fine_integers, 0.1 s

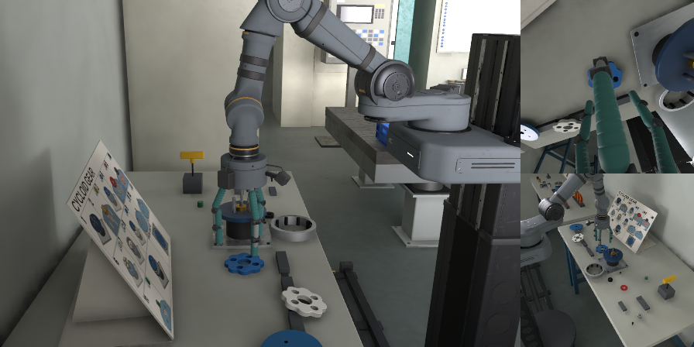R 519 99 60, -1 0 -100, 35 -94 -1, 98. Base. Camera 559 1097 532, -7 -95 -30, -100 7 2
51880,9903,5978,-30876,-5570,104,9825,0,0,0

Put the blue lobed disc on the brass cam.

51899,9933,3624,-30892,-5578,1,9827,3,1,0
